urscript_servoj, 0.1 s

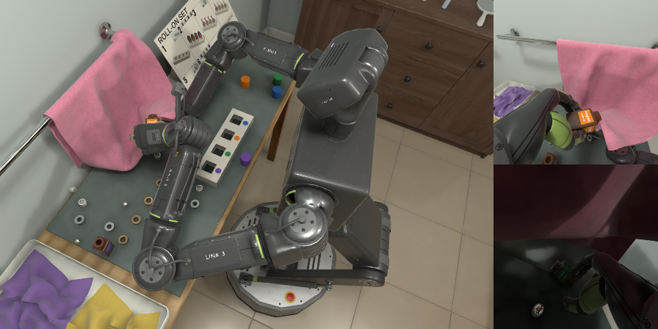R joints 85 23 -120 90 -162 82 -59, 617 -165 830, 44 -21 -87, 79 -38 49, 46, tips 15 16 125, 24 78 125, 6 75 125, -10 40 66, -21 39 60. L joints 74 28 -61 125 40 -99 116, 476 19 1048, 26 -54 -80, -90 -44 0, 32, tips 14 -22 124, 24 -68 125, 6 -70 125, -10 -43 56, -22 -42 51. Torso joints 383. Base. Camera 141 491 1836, 7 -49 -87, -97 -25 6
servoj([1.4908, 0.3928, -2.0982, 1.5749, -2.8258, 1.4381, -1.0213]) # right
rq_move(134) # right
set_thumb([0.015, 0.016, 0.125]) # right
set_index([0.024, 0.078, 0.125]) # right
set_middle([0.006, 0.075, 0.125]) # right
set_ring([-0.010, 0.040, 0.066]) # right
set_little([-0.021, 0.039, 0.060]) # right
servoj([1.2994, 0.4941, -1.0696, 2.1847, 0.7038, -1.7350, 2.0272]) # left
rq_move(171) # left
set_thumb([0.014, -0.022, 0.124]) # left
set_index([0.024, -0.068, 0.125]) # left
set_middle([0.006, -0.070, 0.125]) # left
set_ring([-0.010, -0.043, 0.056]) # left
set_little([-0.022, -0.042, 0.051]) # left
set_torso([0.383])
set_base([0.000, 0.000, 0.0000])

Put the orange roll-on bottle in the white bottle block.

servoj([1.5005, 0.4011, -2.0978, 1.5698, -2.8242, 1.4162, -1.0339]) # right
set_index([0.024, 0.077, 0.126]) # right
set_middle([0.006, 0.077, 0.126]) # right
set_little([-0.021, 0.040, 0.059]) # right
servoj([1.2997, 0.4943, -1.0689, 2.1857, 0.7042, -1.7356, 2.0279]) # left
rq_move(210) # left
set_thumb([0.018, -0.056, 0.112]) # left
set_index([0.021, -0.049, 0.119]) # left
set_middle([0.005, -0.053, 0.119]) # left
